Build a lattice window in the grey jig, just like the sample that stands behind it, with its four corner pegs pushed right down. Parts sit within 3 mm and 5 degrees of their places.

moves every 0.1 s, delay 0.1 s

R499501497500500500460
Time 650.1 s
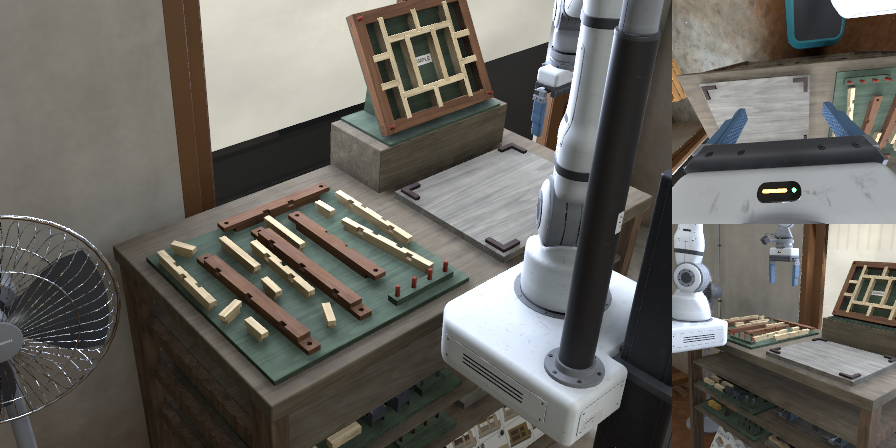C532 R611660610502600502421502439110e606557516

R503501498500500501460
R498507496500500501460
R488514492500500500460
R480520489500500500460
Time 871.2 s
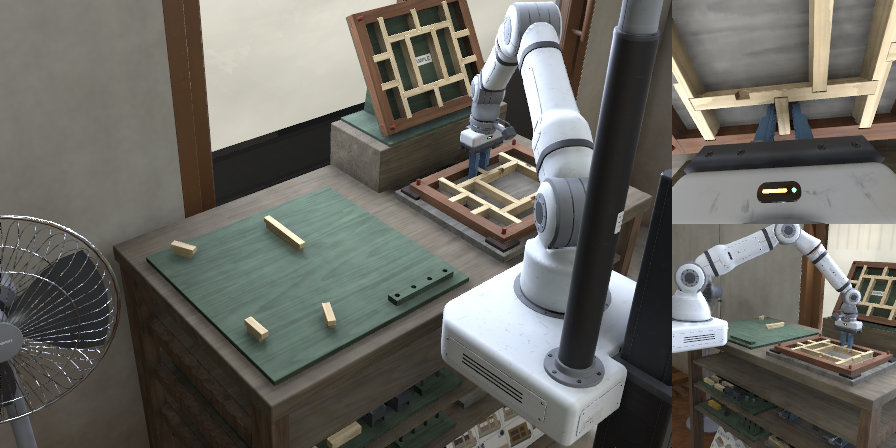C532 R593730684500600500421500439023e602608602

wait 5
R503511481
hold
hold
hold
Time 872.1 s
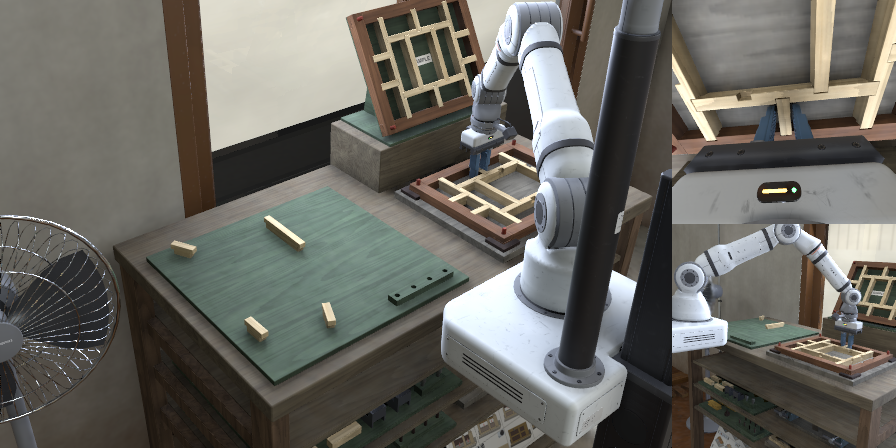C532 R593730684500600500421500439023e603608602

R501502481496499500503
R500493481
R496483479
R489480475496499501500
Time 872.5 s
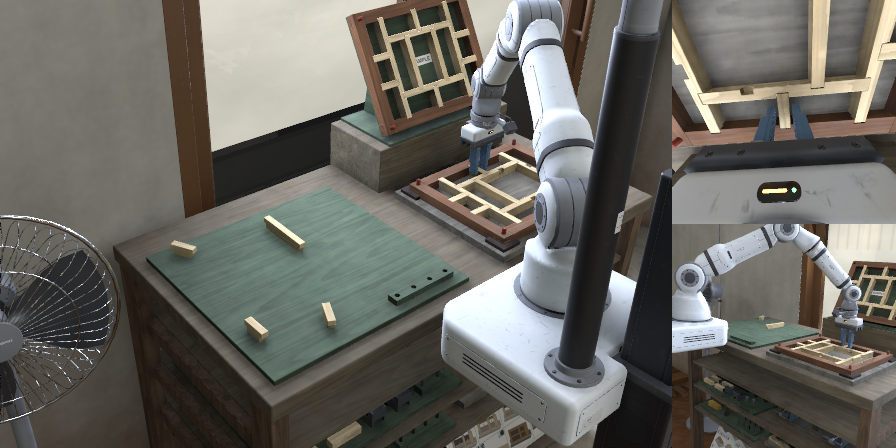C532 R593725684500600501421501439026e602606601

R475483469497498501500
R462490463497497501500
R454497460498496501500
R453503460498496501500
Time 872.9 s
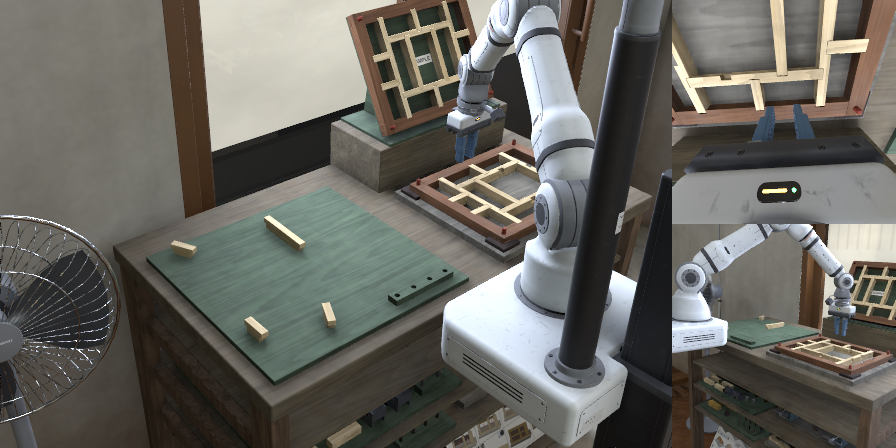C532 R580715678499600503423501436026e598596594

R453507460498496502500
R453508460498496502500
R454509460497495501500
R454508460498495501500
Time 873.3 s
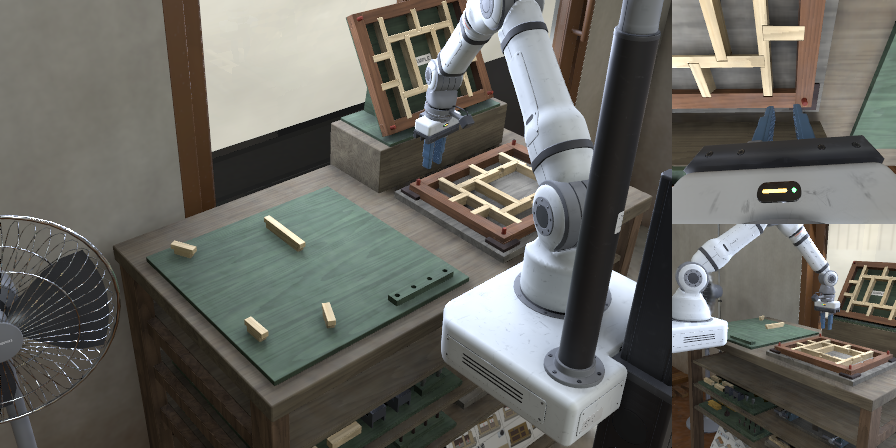C532 R558714668496600505427501432026e588590587

R455509460498496501500
R455509460498496501500
R456508460498496500500
R457509460498496500500
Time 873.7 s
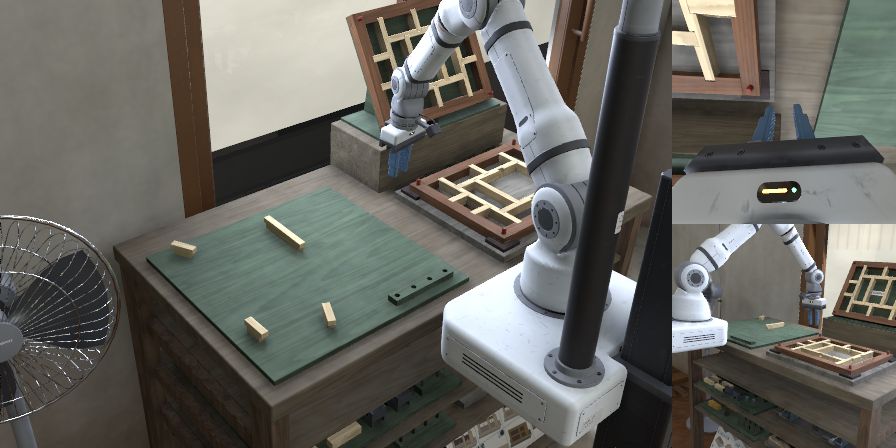C532 R537714657494600507431501427026e577588581

R458509460498496500500
R458510460498496500500
R459510460498495500500
R460511460498495500500
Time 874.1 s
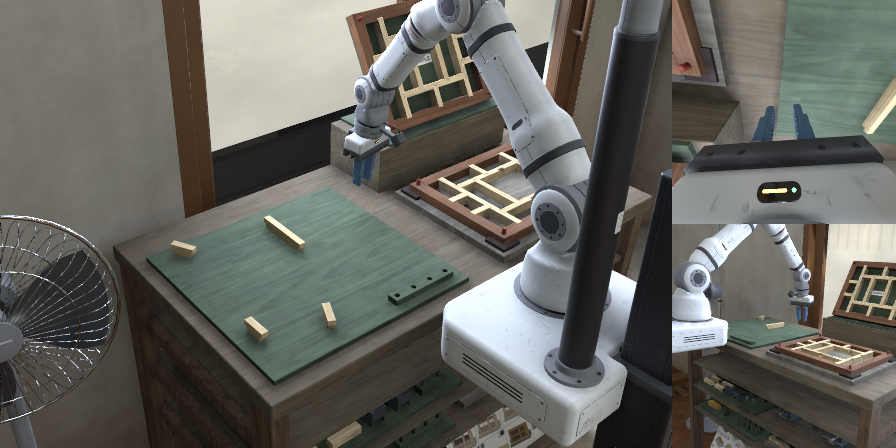C532 R515714647491599509436501423026e567587575

R461511460498496500500
R461512460498496499500
R462512460498496499500
R463513460497496498500
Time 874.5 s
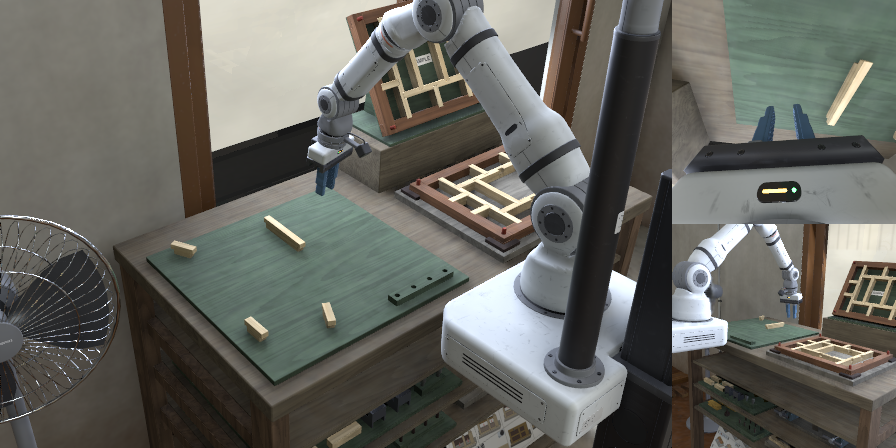C532 R494714636488599510441501419026e557589570

R465514460497496498500
R466515460498496498500
R468517459498496498500
R469518459498496497500
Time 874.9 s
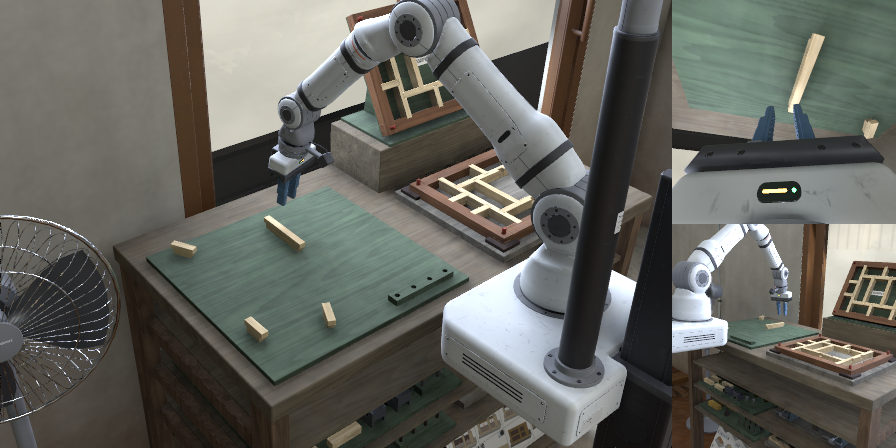C532 R472714626485598511445501416026e547593564

R470520459497496497500
R472522459497496496500
R476525458497496495500
R479529457497496494500
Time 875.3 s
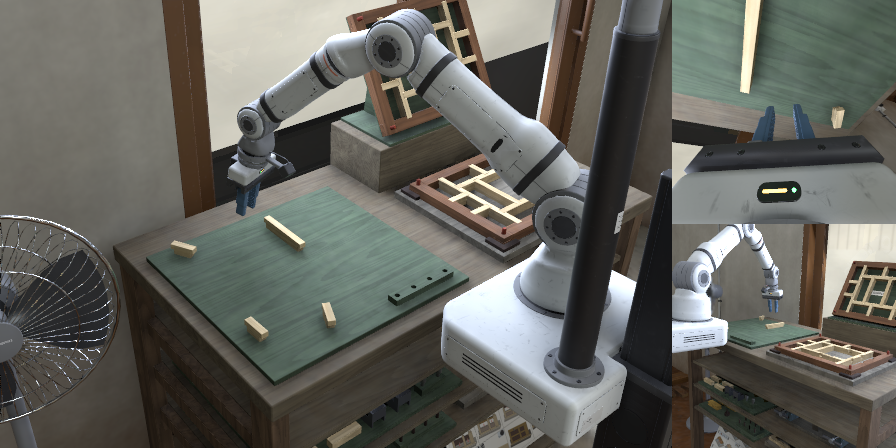C532 R450714616482598511450500413026e536600559

R482534456497496493500
R486537456497496493500
R494541458496496492500
R505546461496497490500
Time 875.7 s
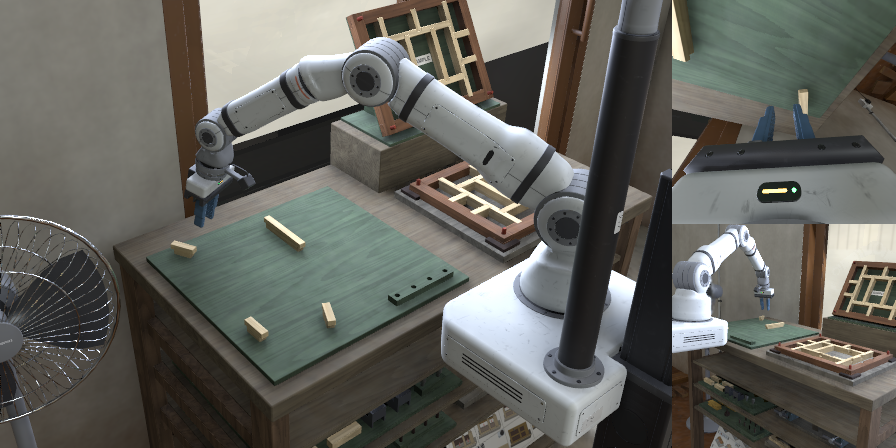C532 R429715605478597511456501410026e526610553

R520554468
R534558474495499489500
R544555477
R547548477
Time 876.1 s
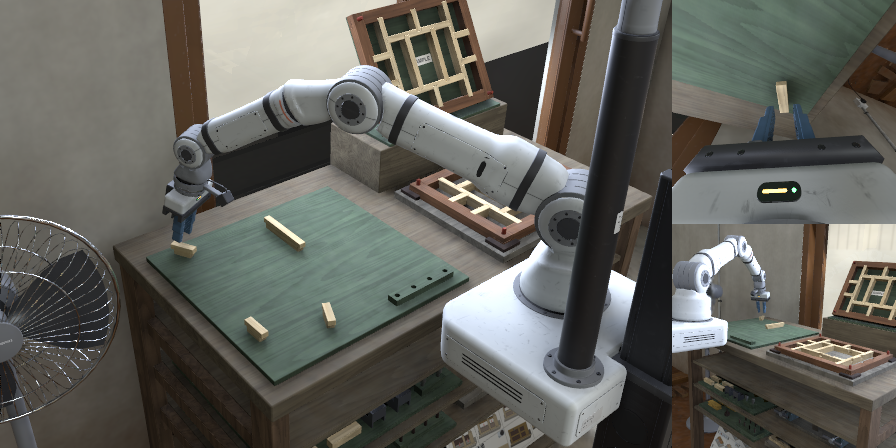C532 R420722602477597511458500409026e520622551

R548543476
hold
hold
hold
hold
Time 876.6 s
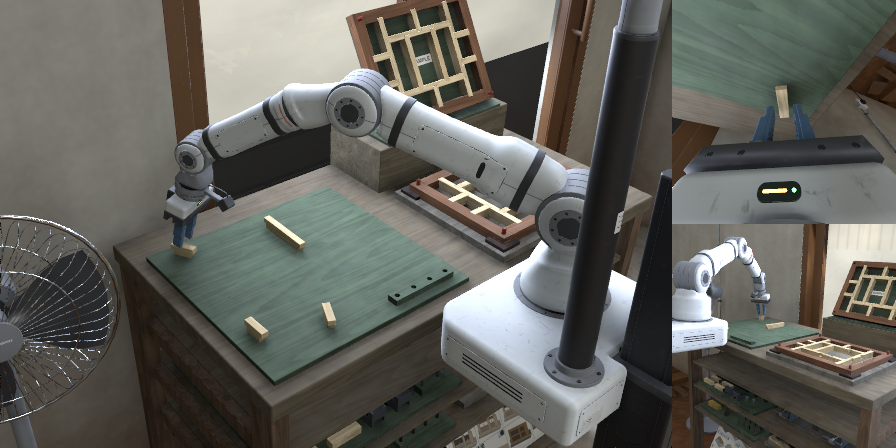C532 R420724602477597511458500409026e519623552

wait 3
R547537477
hold
hold
R547541477
R547546477
R548550477
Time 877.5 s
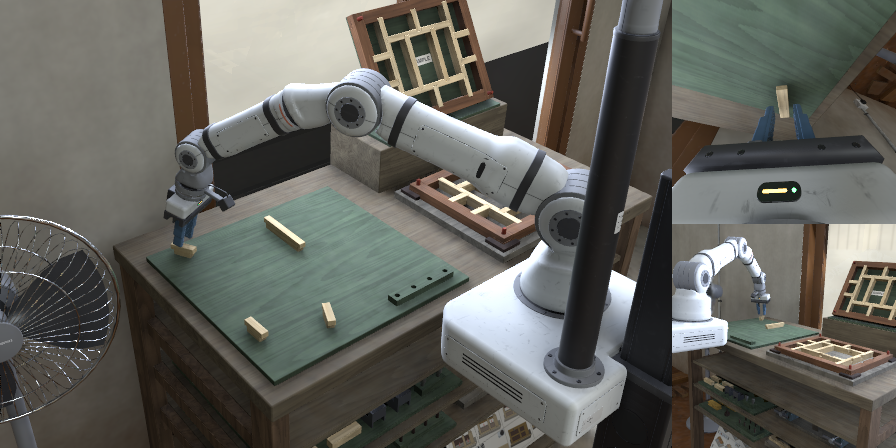C532 R420724602477597511458500409026e519624552

R548553477496500488500
R549552476
R548549476
R548544476
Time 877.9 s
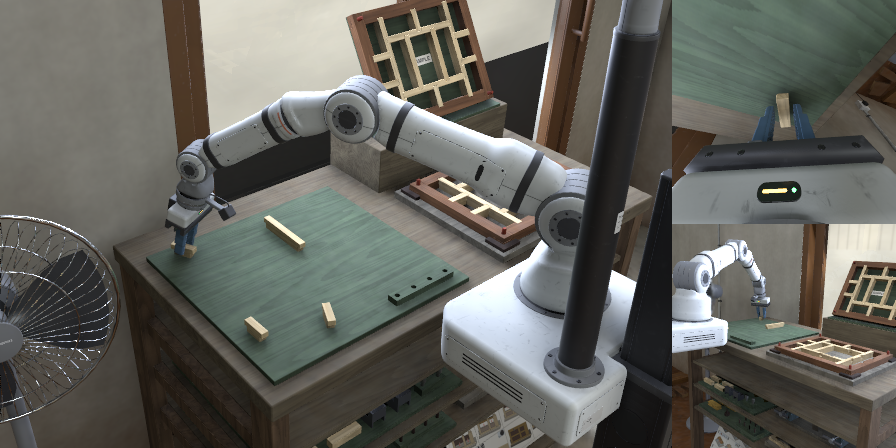C532 R420730602477597512458501409026e518627552

hold
R549539476
hold
hold
hold
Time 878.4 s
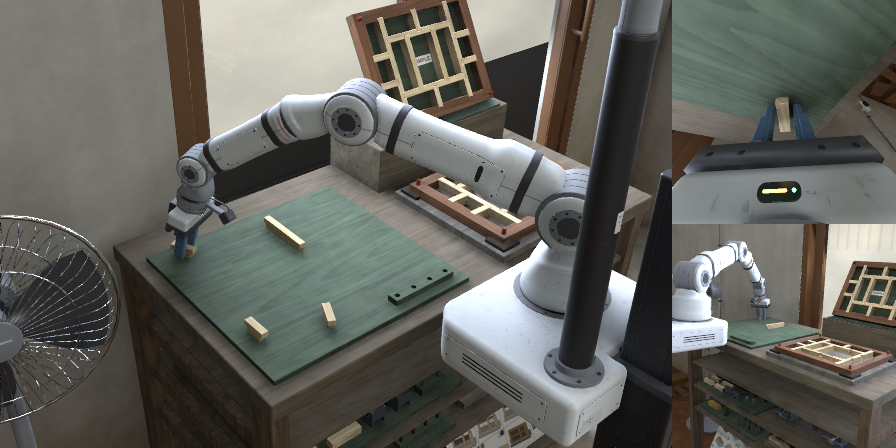C532 R420731602477597512458501409026e518628552

R548538476495500488474
hold
hold
hold
hold
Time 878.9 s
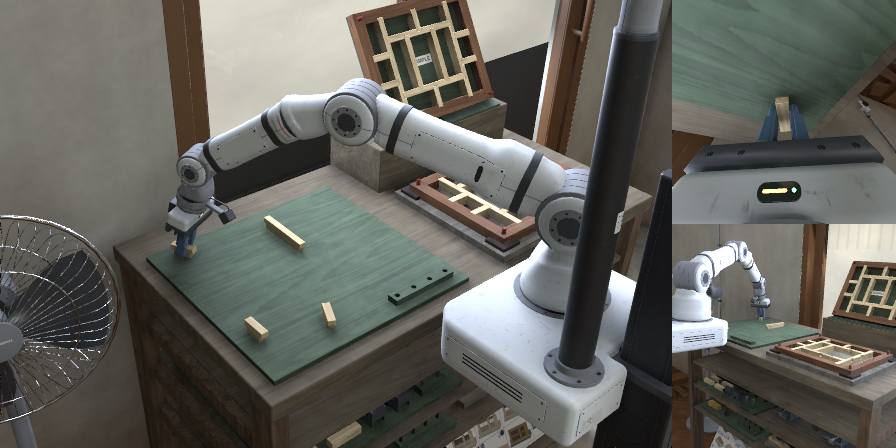C532 R420731602477597511458501409015e518628552

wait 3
R548530477
R548521477
R550509479495501488500
R554503482495503488500
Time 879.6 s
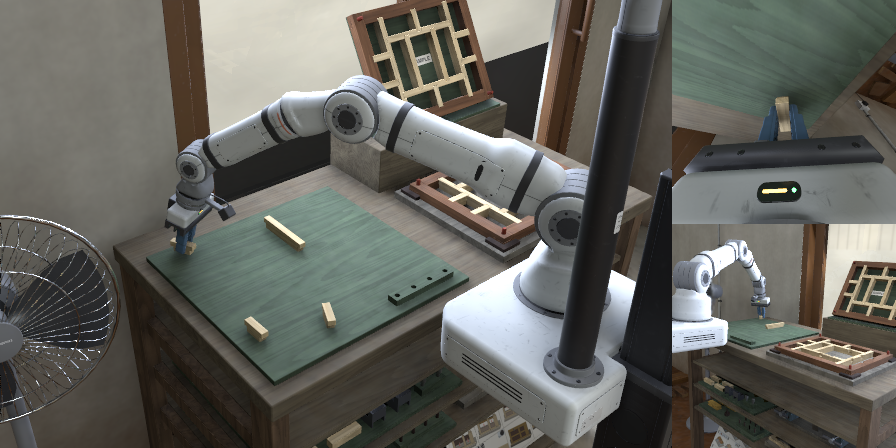C532 R420728602477597511458501409015e518626552

R564504490496507490500
R576510497496511490500
R582514502496514491500
R582518504497515491500
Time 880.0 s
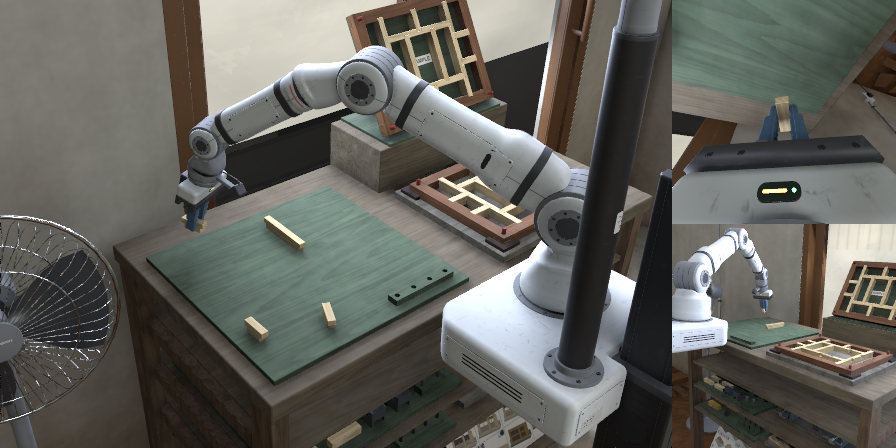C532 R429716606476596514450500413015e525611553

R581522505497515492500
R578523506497515492500
R575519508497515493500
R573517508497515494500
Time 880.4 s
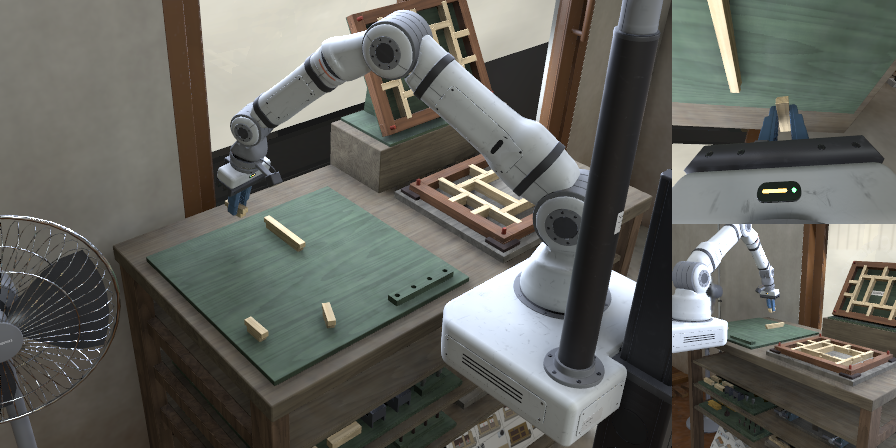C532 R451713616480596518433500426015e536598556

R571515508498515495500
R569514509498515496500
R567512510498515496500
R567511510498515496500
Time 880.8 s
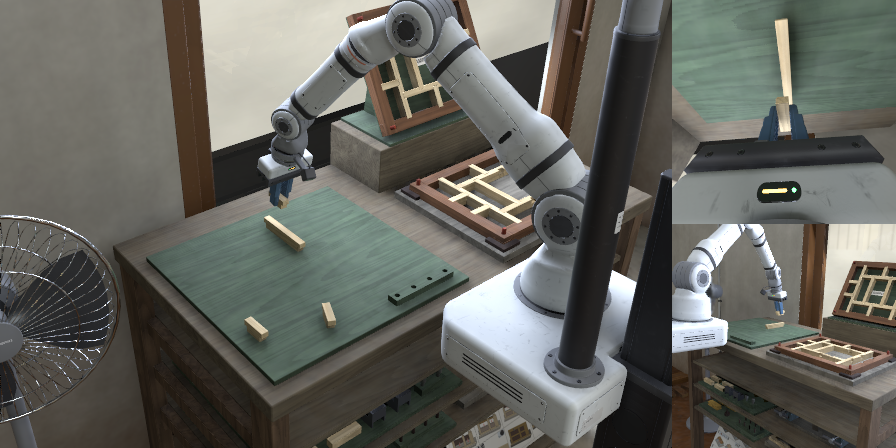C532 R476714627485596522417500444015e548590561

R565509510498515496500
R564508510498515497500
R563508511498515497500
R563508512499515497500
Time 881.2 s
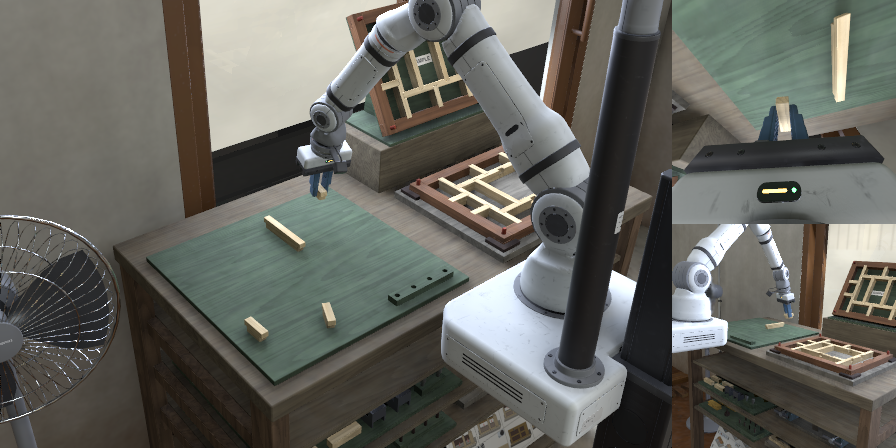C532 R496713636489596524408500460015e556586565

R562507512499515497500
R561506512499515498500
R560506512498515498500
R560505513498515498500
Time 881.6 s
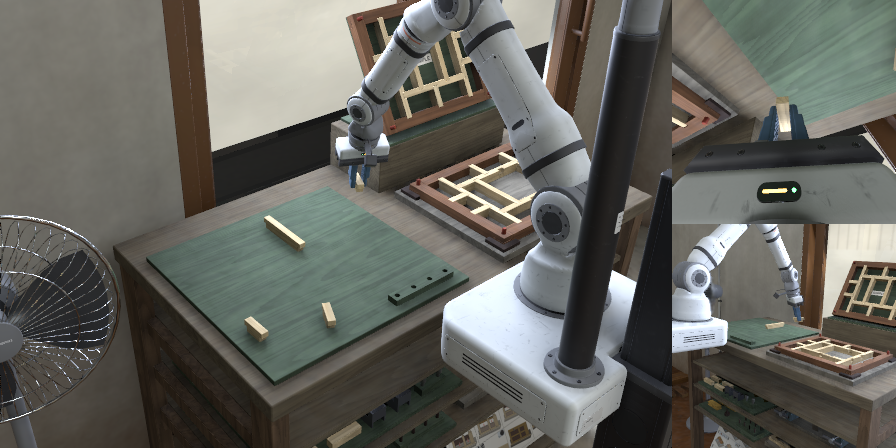C532 R518714645495596526402500481015e565583569

R559506513499515498500
R558505513499515498500
R558504513499515498500
R558504514499515499500
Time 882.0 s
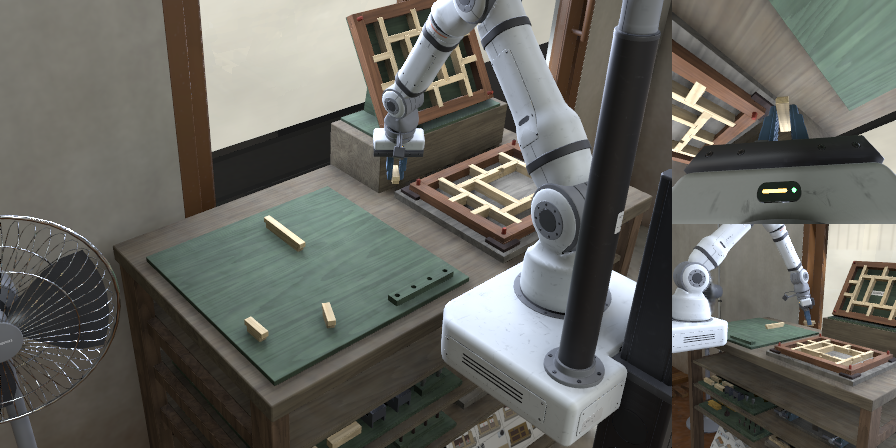C532 R543714656502596526400500505015e578583576

R557504515499515499500
R557504515499514499500
R556503515499514499500
R556503516499515499500
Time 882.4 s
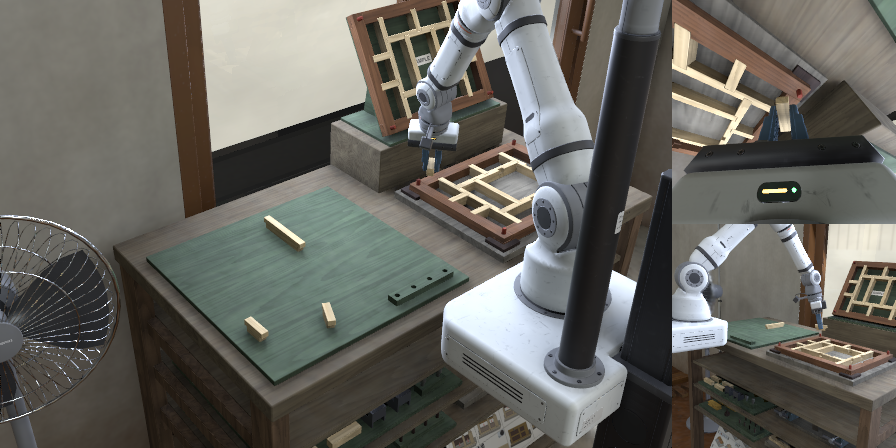C532 R563714664507597525403500524015e585584580

R555503516499515499500
R555503516499514500500
R555502516499514500500
R555502517500515500500
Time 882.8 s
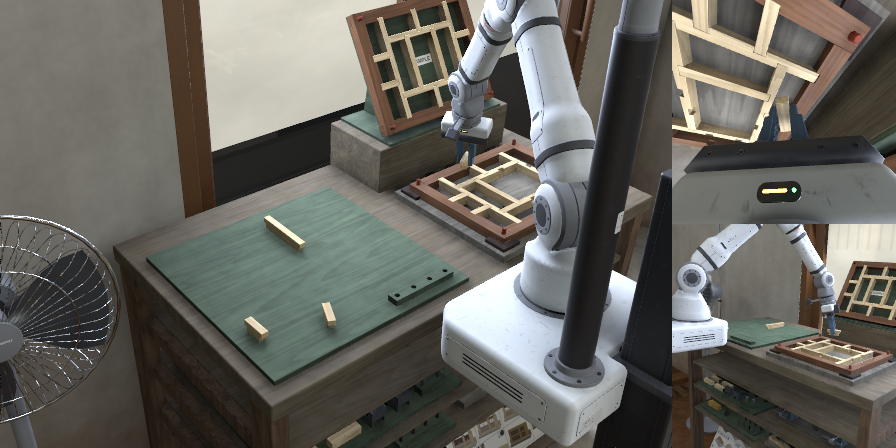C532 R585714673512597523410501544015e595587585

R555503516500515499500
R554504516499514499500
R554505516499514500500
R553507515499514500500
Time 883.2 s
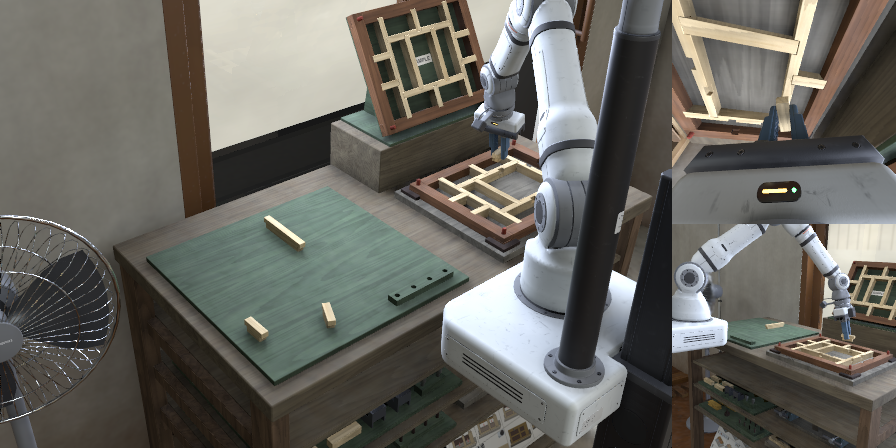C532 R607714683517596520422501562015e605592591

R548509512499513500500
R541511509499511500500
R528516504499507500500
R517521499499504500500
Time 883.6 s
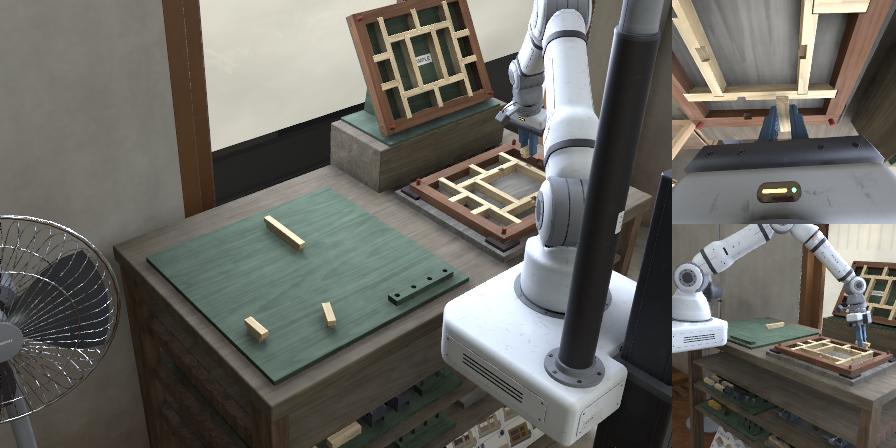C532 R627716690520597516435501576015e614600597

R508520496499502500500
R503515494
R501511491
hold
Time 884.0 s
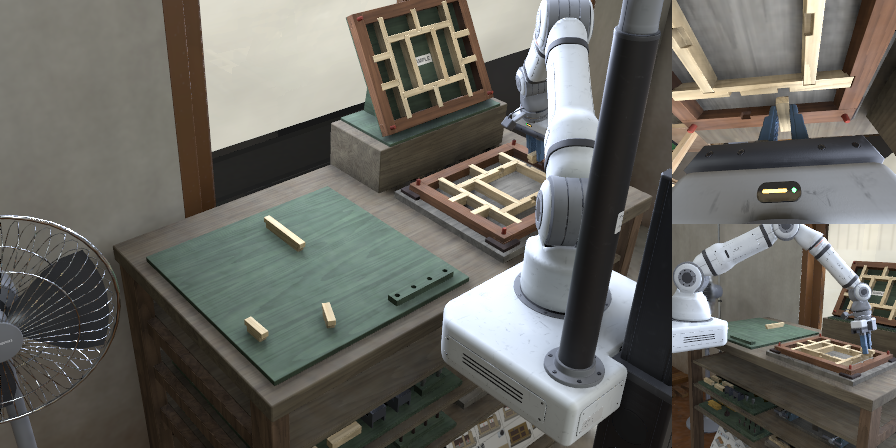C532 R631722693521596516438501578015e616605600

R500506491
hold
hold
R500507490
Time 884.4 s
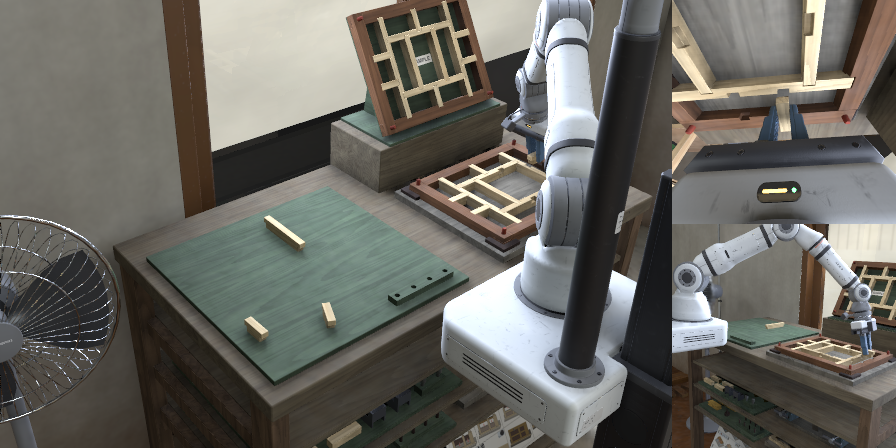C532 R631722693521596516438500578015e616605600

R500508490
R500510490
R500511490497500501500
R500511490496500503500
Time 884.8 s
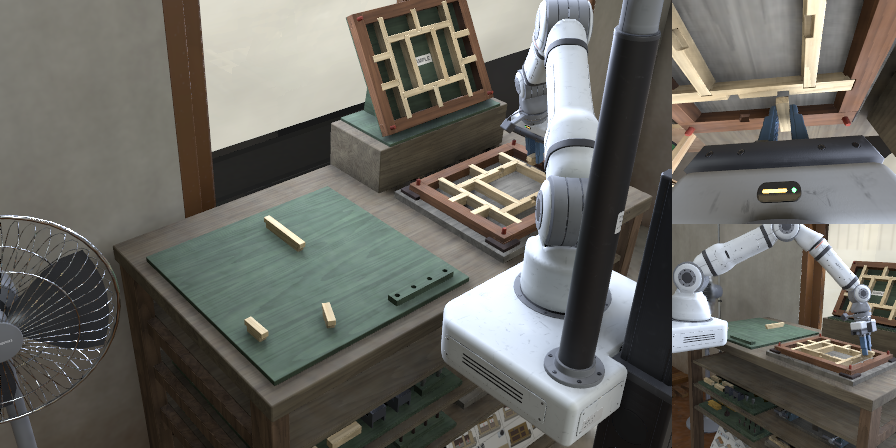C532 R631723693521596516438500578015e616606600

R500511489495500504500
R500512488495500504500
R500513488496500503500
R500512488497500502500
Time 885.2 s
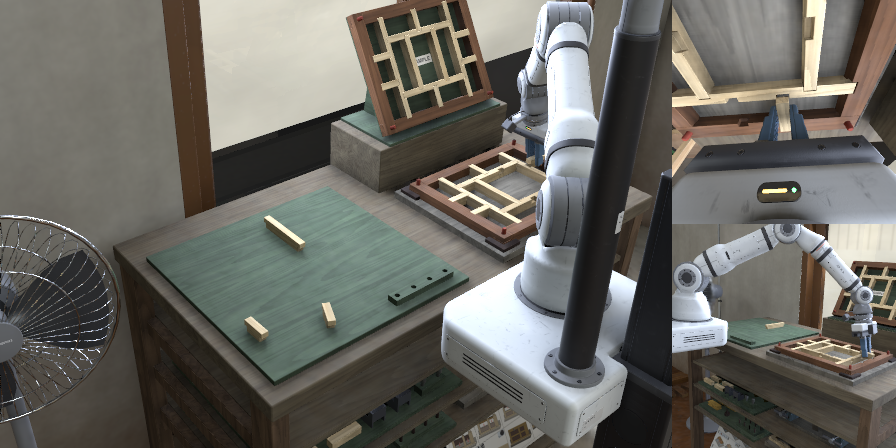C532 R631725693517598513438501579015e617608601

R501511489
hold
R502509489
R502509490499500498500
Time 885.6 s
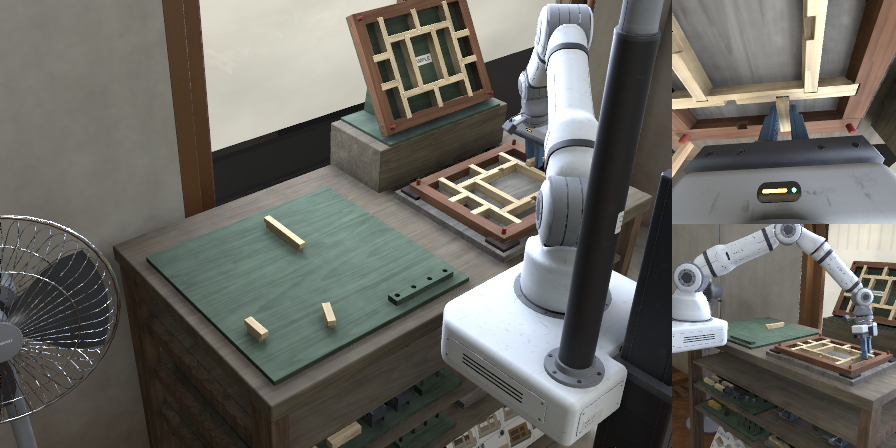C532 R631726693516598512438500579015e618609602

R502509490501500496500
R501509490501500497500
hold
R501507490498499500500
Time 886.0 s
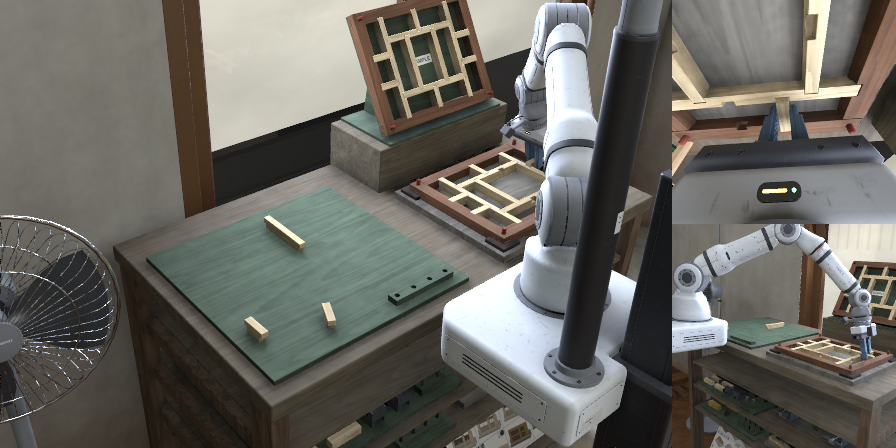C532 R631727693520597516438500579015e617609602

hold
hold
R501509490498500500500
R501511489
R500513489499500500500
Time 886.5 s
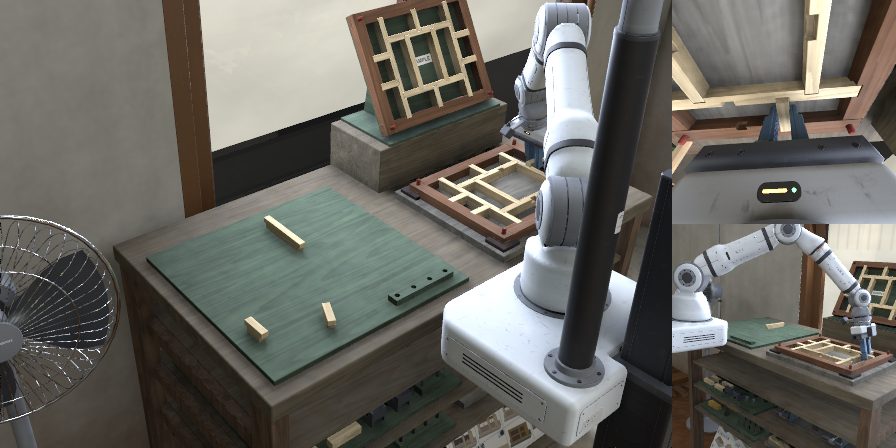C532 R631727693521597516438500579015e617609602

R500513489
hold
hold
hold
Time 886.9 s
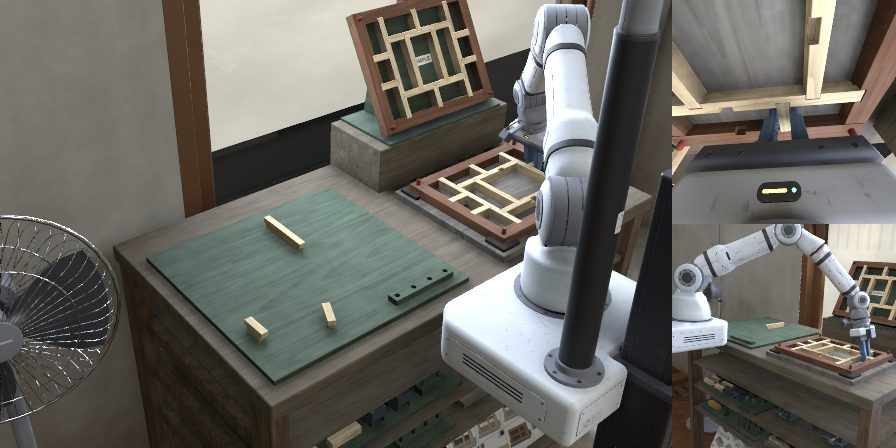C532 R631729693521596517438500579015e616609602

R501507490497500500515
R501507490497500500508
hold
hold
hold
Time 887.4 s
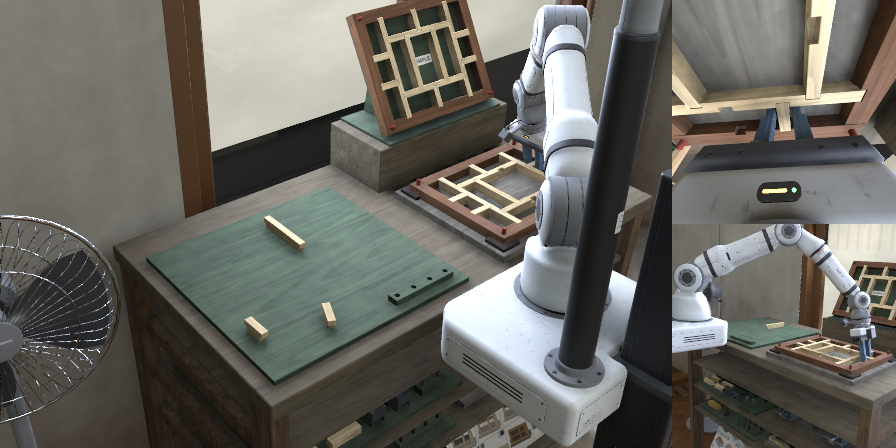C532 R631729693522596516438501579023e616610603

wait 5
R500507489
hold
hold
hold
R500499490498499501503
R499490489
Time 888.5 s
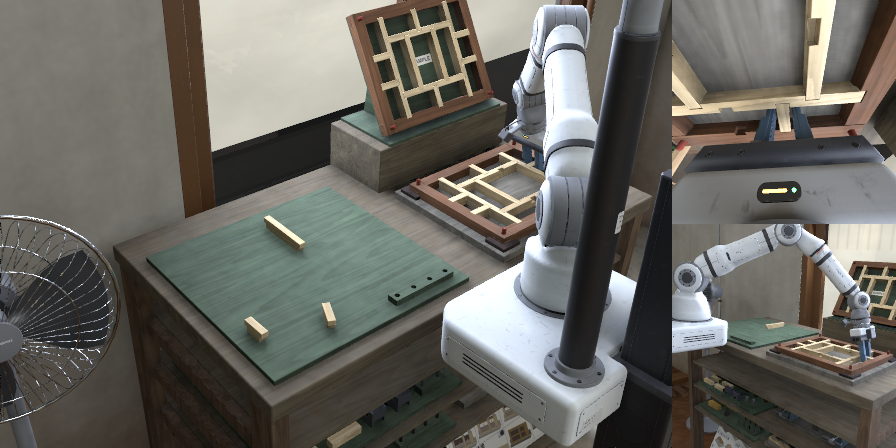C532 R631729693522596516438501579023e616610603

R495480487498498501500
R488476485498497501500
R474479480498493501500
R461485474497488502500
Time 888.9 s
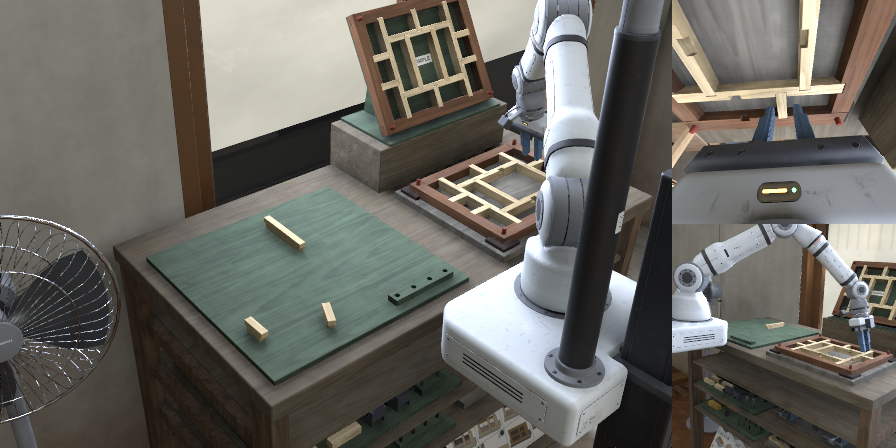C532 R627718692520596517435500576026e615603599

R453492471496486502500
R451498471496486502500
R451503470496486502500
R451504470496485502500
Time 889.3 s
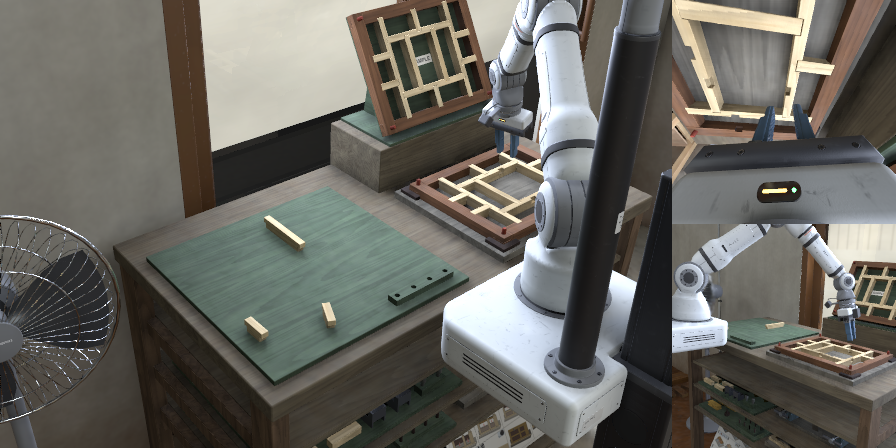C532 R607714683515597518422500562026e607593592

R451504469496485502500
R451504470497486502500
R452505469496486501500
R452504469496486501500
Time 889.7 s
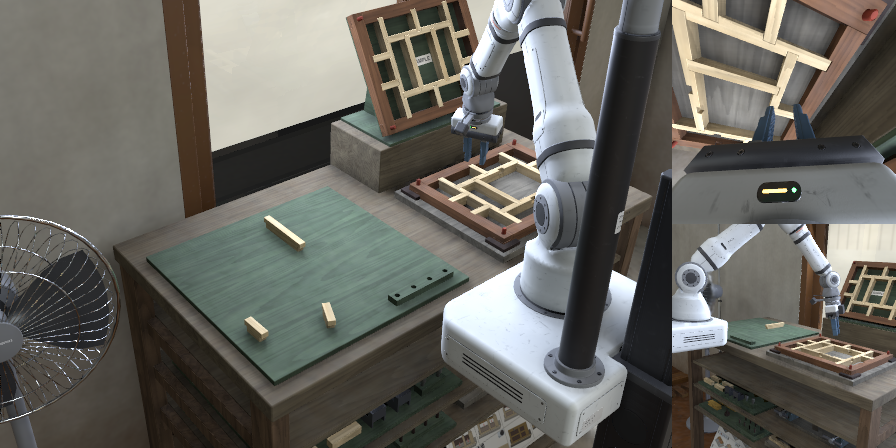C532 R585714673509598518410500544026e597588586

R453504468496486501500
R453504468496486501500
R454505467495486501500
R454506467495485501500
